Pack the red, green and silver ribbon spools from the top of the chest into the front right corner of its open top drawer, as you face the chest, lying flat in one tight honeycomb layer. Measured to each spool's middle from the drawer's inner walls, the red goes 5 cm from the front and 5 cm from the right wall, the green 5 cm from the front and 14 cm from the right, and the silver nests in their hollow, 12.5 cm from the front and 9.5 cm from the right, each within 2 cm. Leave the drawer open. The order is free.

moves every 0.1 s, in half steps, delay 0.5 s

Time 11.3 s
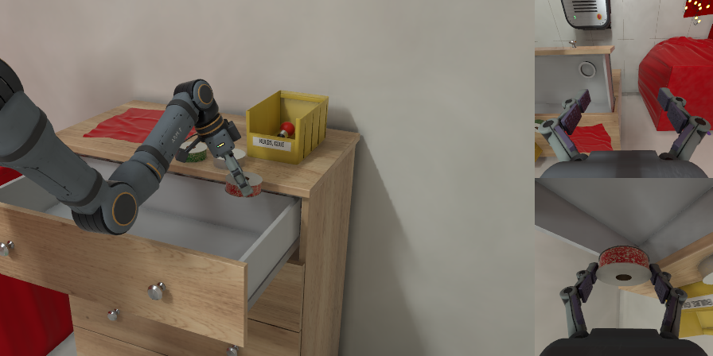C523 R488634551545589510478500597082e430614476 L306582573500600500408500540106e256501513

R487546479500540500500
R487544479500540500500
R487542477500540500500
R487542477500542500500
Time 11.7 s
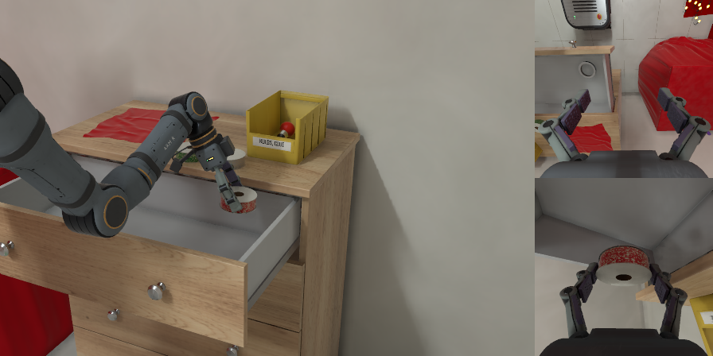C523 R484642546546589497506500600082e425615477 L306582573500600500408500540106e256501513

R487542473500542500500
R485542471500542500500
R485540467500542500500
R484538465500540500500
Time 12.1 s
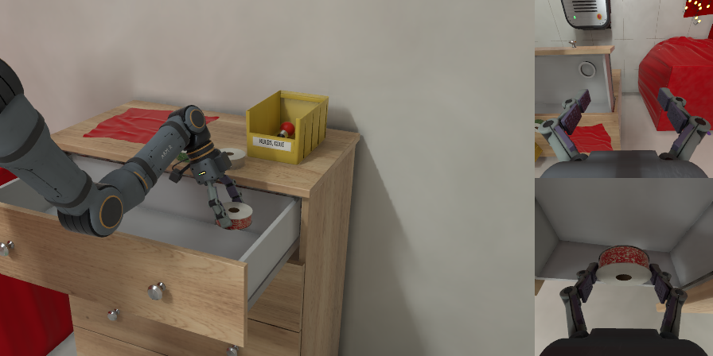C523 R482650543544589487528500596082e423615478 L306582573500600500408500540106e256501513

R486538459500540500500
R486538455498540498500
R488538448498542498500
R487536443498542498500
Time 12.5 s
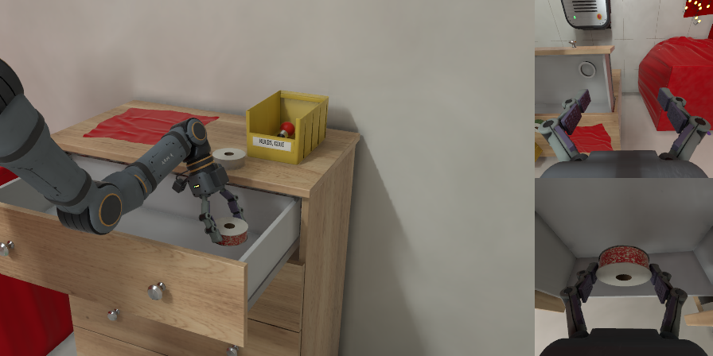C523 R480658539539589476551500586082e423615480 L306582573500600500408500540106e256501513

R487532441498540498500
R489526440496536498500
R490524450496530498500
R494520458496524500500
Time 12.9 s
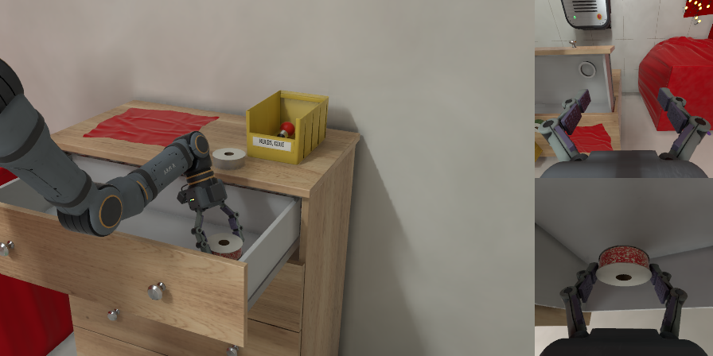C523 R477666532532588466573500568082e423616478 L306582573500600500408500540106e256501513

R497514472498518500500
R499506480498512500500
hold
hold
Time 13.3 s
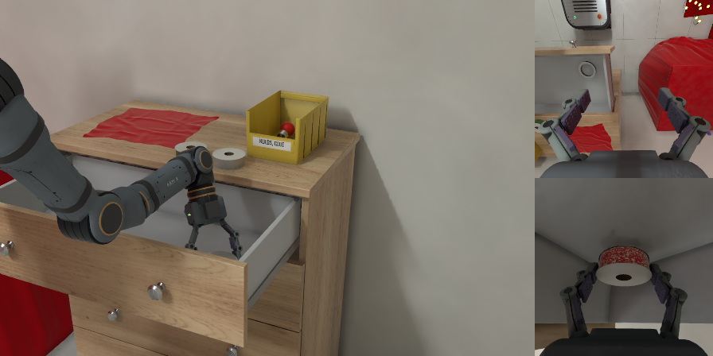C523 R475672523524587458587500549082e424617474 L306582573500600500408500540106e256501513

hold
hold
hold
hold
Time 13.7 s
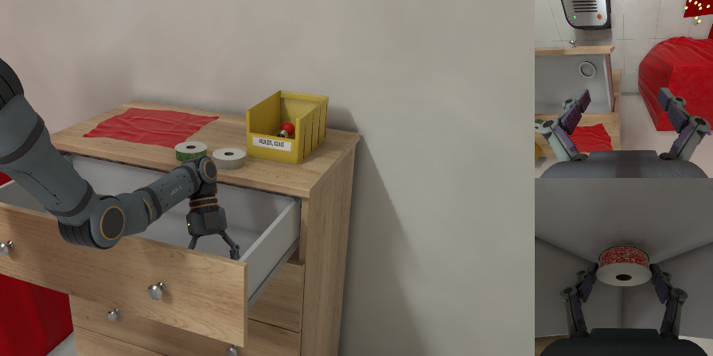C523 R474675517518587454593500537082e426618472 L306582573500600500408500540106e256501513

R500500500
hold
hold
R500498498
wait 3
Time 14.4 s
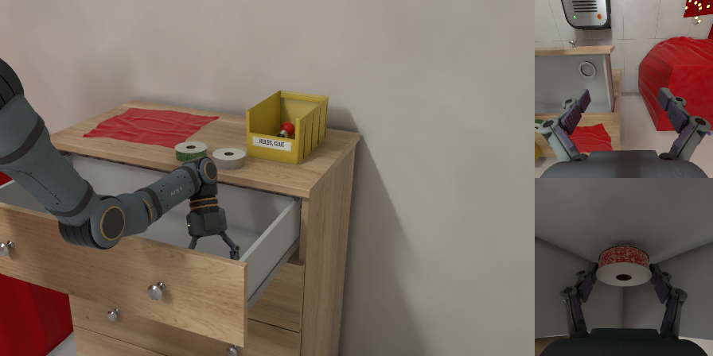C523 R474675517518586453593500537082e426618472 L306582573500600500408500540106e256501513

hold
R500500496
R500500492
R502502490
R501502488
R504504490
R503504488
R505504488
R505504486
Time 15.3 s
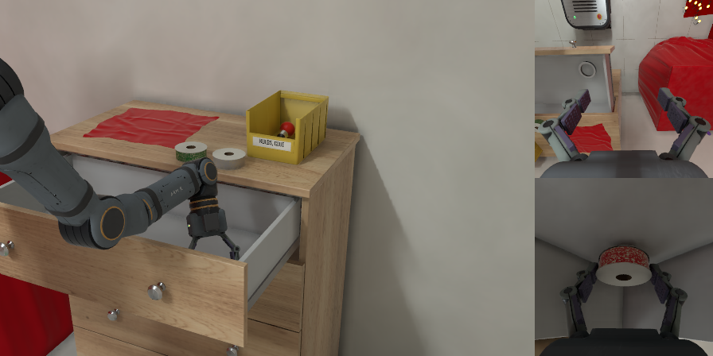C523 R474675516518586453593500537082e426618472 L306582573500600500408500540106e256501513

R503504486
R503504486
R503504488
R503504488
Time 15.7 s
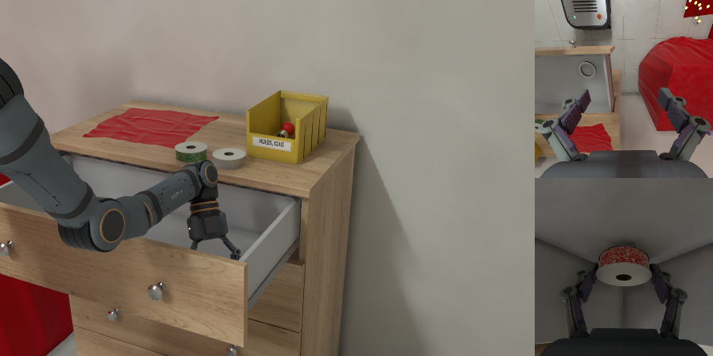C523 R475676515518586453593500537082e426619470 L306582573500600500408500540106e256501513

R501506488
R501508488
R502508490
R502508494
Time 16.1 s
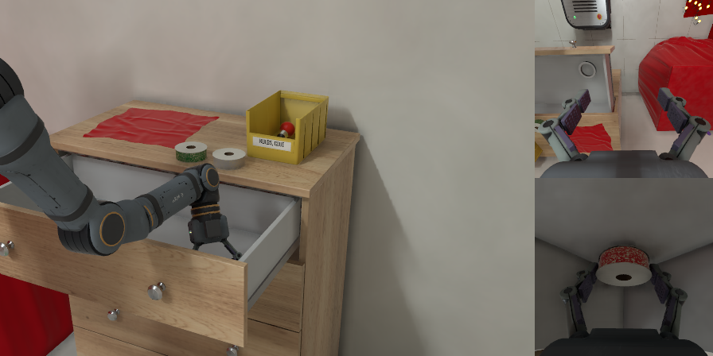C523 R476677513518586453593500537082e426619468 L306582573500600500408500540106e256501513

R500508496
R500506498
R500504498
hold
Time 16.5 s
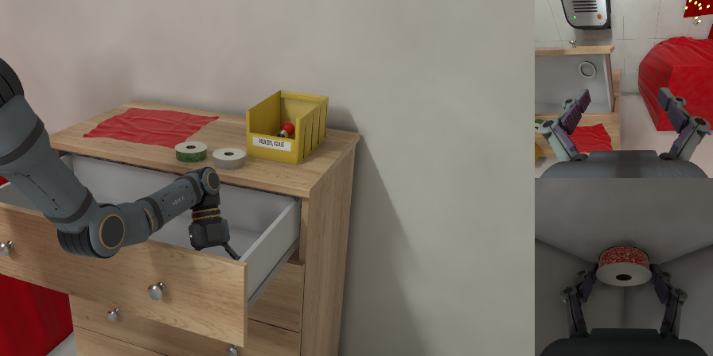C523 R476679511518586453593500537082e427620467 L306582573500600500408500540106e256501513

R502502498
hold
R500498498
hold
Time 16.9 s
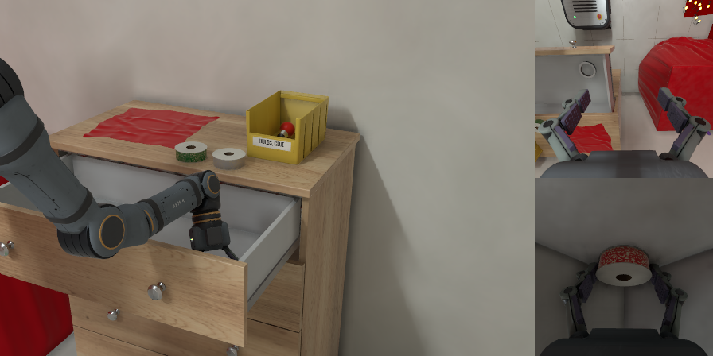C523 R476680511518586453593500537082e427620467 L306582573500600500408500540106e256501513

hold
hold
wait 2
R500498498500500500514
R500498498500500500510
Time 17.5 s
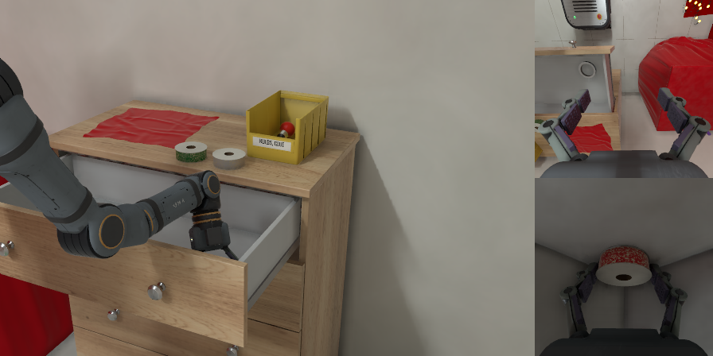C523 R476680511518586453593500537082e427620467 L306582573500600500408500540106e256501513

hold
hold
hold
hold
R498494502
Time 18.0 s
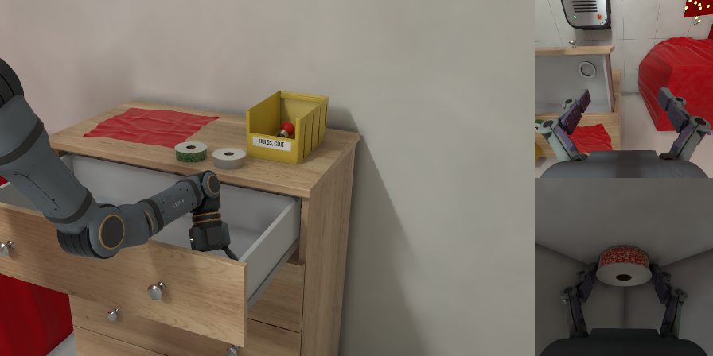C523 R476680511518586453593500537082e427620467 L306582573500600500408500540106e256501513

R496490504
R495480512
R493472516
R491462524
R487454529502496500503
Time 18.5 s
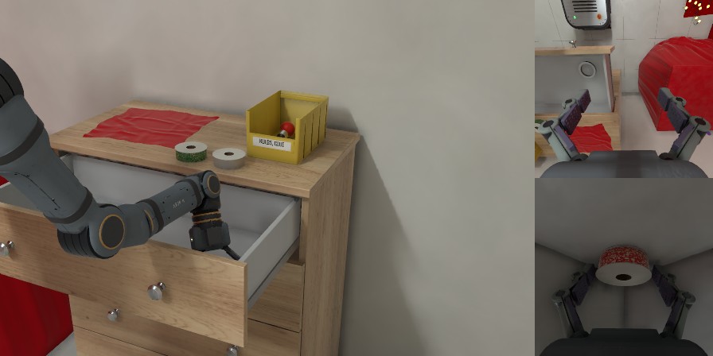C523 R476680511518586453593500537092e427620467 L306582573500600500408500540106e256501513

R486452539502486500500
R486454547502476500505
R486458553502466502500
R486462557502462502503
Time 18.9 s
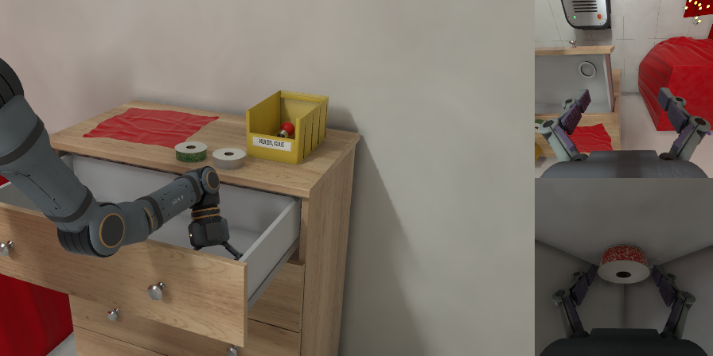C523 R475678512518586453593500537092e426619468 L306582573500600500408500540106e256501513

R485464557502460502500
R484468555502460502500
R484468553502460502500
R486466553504460502504
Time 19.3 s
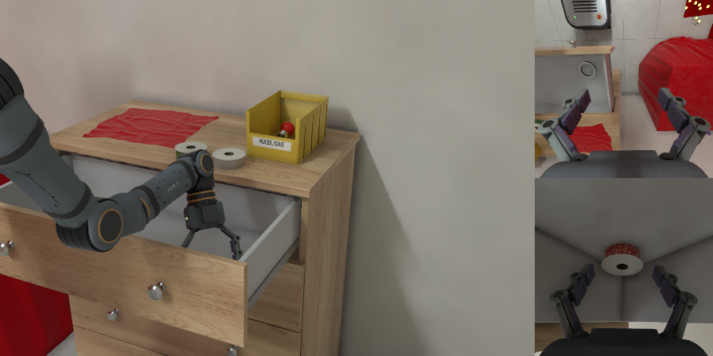C523 R473670519521587455590500543097e424619472 L306582573500600500408500540106e256501513

R486462553504460502500
R486462551502458502500
R486460549502458502500
R486460547502460502500
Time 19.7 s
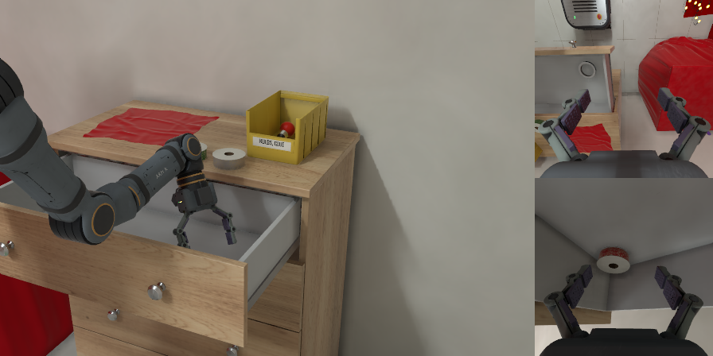C523 R471664529530588462578501563100e420618476 L306582573500600500408500540106e256501513

R484456547502460502500
R484452545500460500500
R484450543500460500500
R484448541500460500500
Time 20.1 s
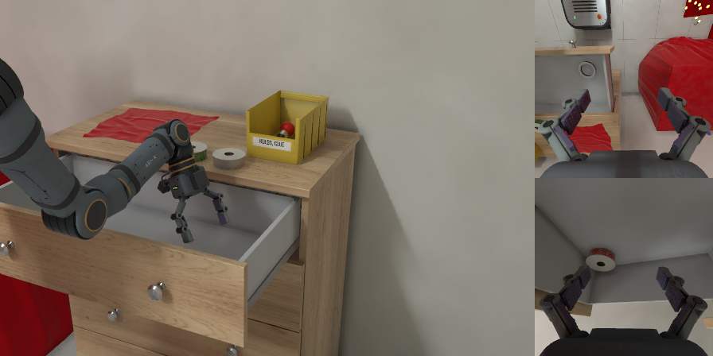C523 R469659537536589471563500578104e416617480 L306582573500600500408500540106e256501513

R484448539502460502500
R482448541502458500500
R482450539500460500500
R478450541500460500500
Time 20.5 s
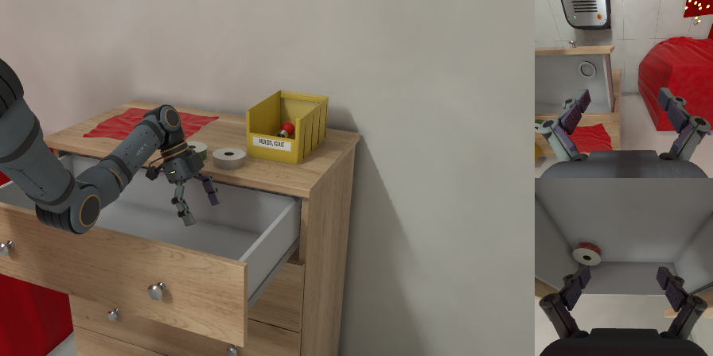C523 R466651547541589482539500592104e412616483 L306582573500600500408500540106e256501513

R478450541500460502500
R476452545500458502500
R478456551500458502500
R478460555500460500500
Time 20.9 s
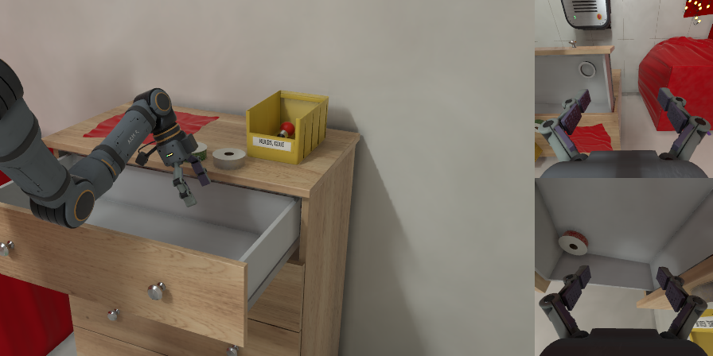C523 R463642555544590493515500599104e409614486 L306582573500600500408500540106e256501513

R479464563502460500500
R475468567502460500500
R475474575502460500500
R476480583500462502500
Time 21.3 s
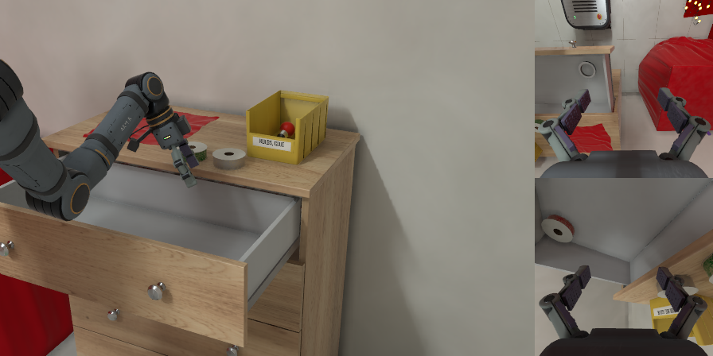C523 R458633562544590504490500600104e406612489 L306582573500600500408500540106e256501513

R480488585500464502500
R482492583502468500500
R485494573502472500500
R485494563504476500500
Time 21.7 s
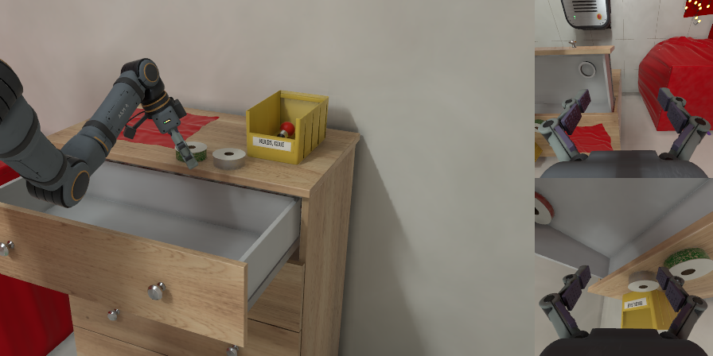C523 R455627573542590514466501594104e405608494 L306582573500600500408500540106e256501513

R490494550502480502500
R492494538502484502500
R495494524502490502500
R497496514502494500500
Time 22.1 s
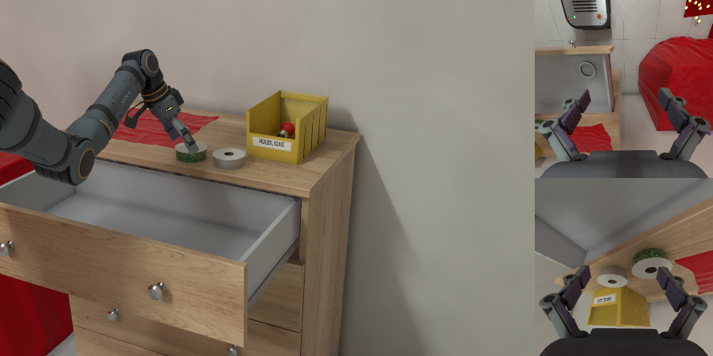C523 R451625588537590522447501585104e407599501 L306582573500600500408500540106e256501513

R498498506502496500500
hold
hold
hold
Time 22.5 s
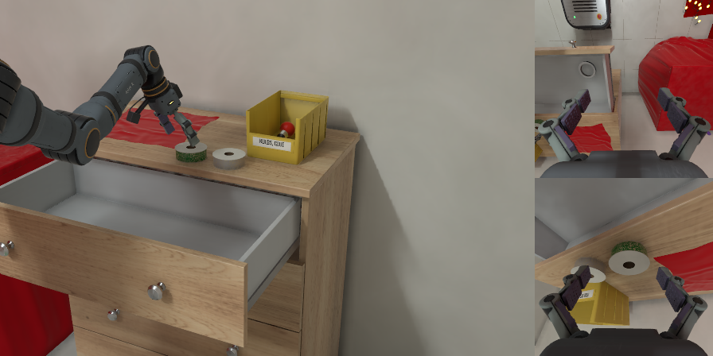C523 R448624598534590527437501578104e409592506 L306582573500600500408500540106e256501513

hold
hold
hold
R502498494
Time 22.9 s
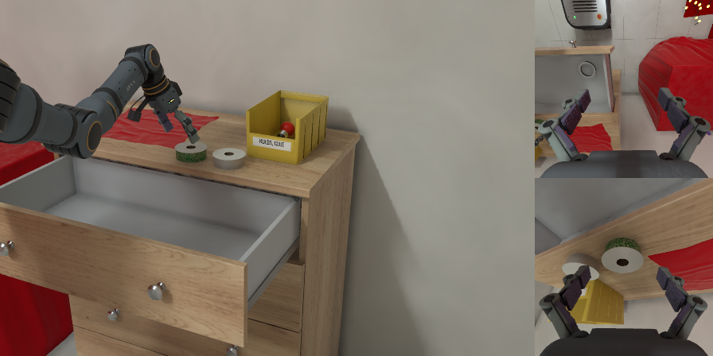C523 R447624601533590529434501575104e409590507 L306582573500600500408500540106e256501513

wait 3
R504504498
R506510500
R508520502
R510526504
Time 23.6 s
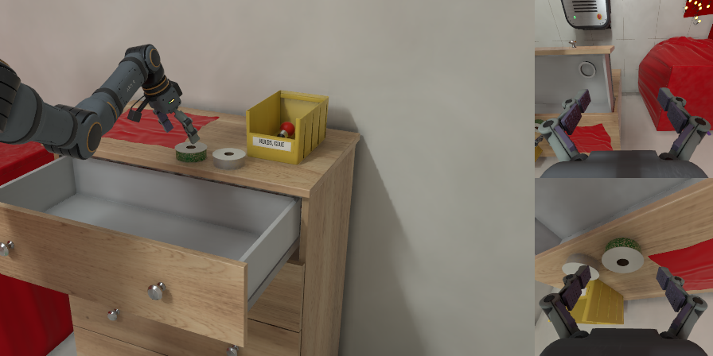C523 R448624601533590529434500575104e409590507 L306582573500600500408500540106e256501513

R514534505
R516536507
R514534505
R512530503
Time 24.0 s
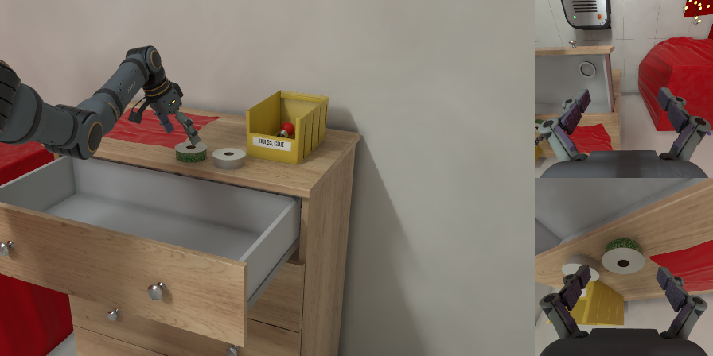C523 R448625601533590529434501575104e410590507 L306582573500600500408500540106e256501513

R510520502
R506514500
R504506498
hold
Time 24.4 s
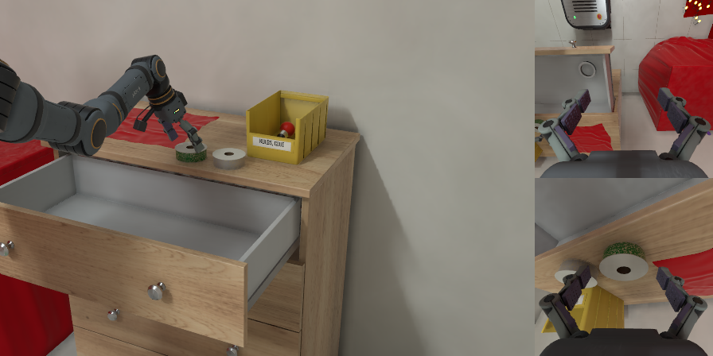C523 R450631603533590528434501575104e411589507 L306582573500600500408500540106e256501513

hold
hold
R500498496500500500473
hold
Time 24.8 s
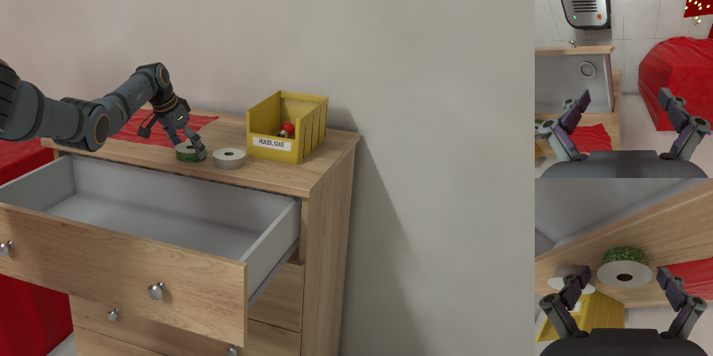C523 R452635604533590529434501575104e413587508 L306582573500600500408500540106e256502513

hold
hold
hold
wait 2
R500498496502500500492
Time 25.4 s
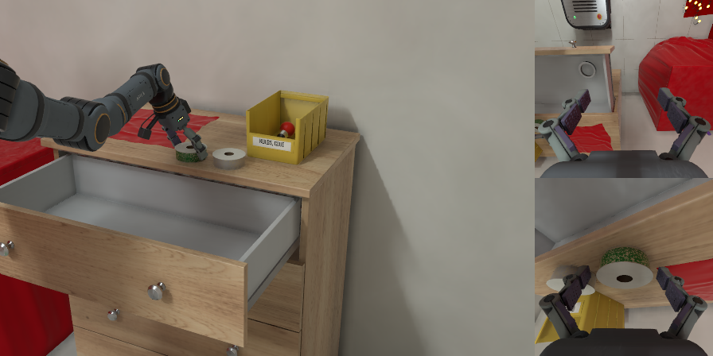C523 R452636604533590529434501575103e413586508 L306582573500600500408500540106e256502513

hold
hold
hold
hold
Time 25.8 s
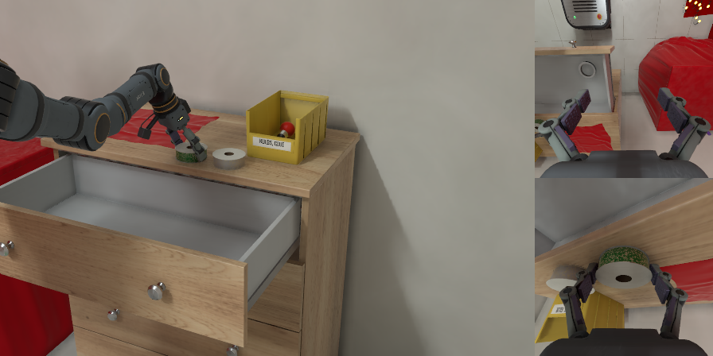C523 R452636604533590529434501575083e413586508 L306582573500600500408500540106e256502513

hold
R500490494
R500482492
R498466492
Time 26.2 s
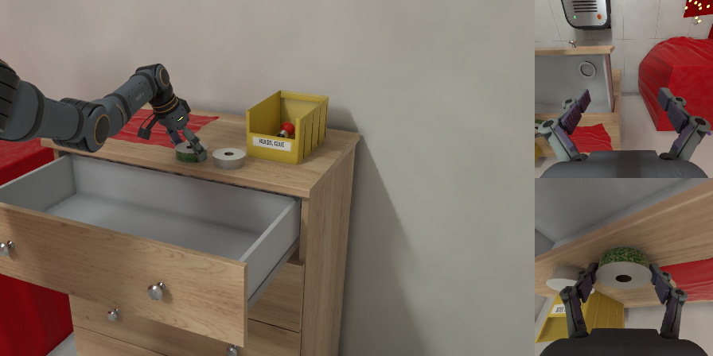C523 R452636604533590529434500575082e413587508 L306582573500600500408500540106e256502513

R497454488
R497442474500504500500
R500442454500510500500
R507458430498516500500
R514478413498522500500
R518496403498524500500
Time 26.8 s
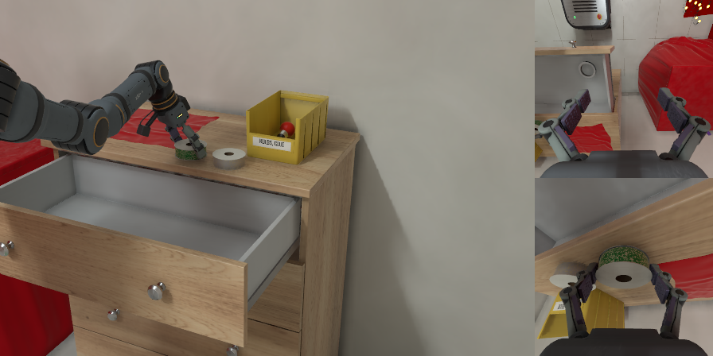C523 R452633603533590529434500575082e413588508 L306582573500600500408500540106e256502513

R520502403498526500500
R520508403498528500500
R520514405498532500500
R518524411498538500500
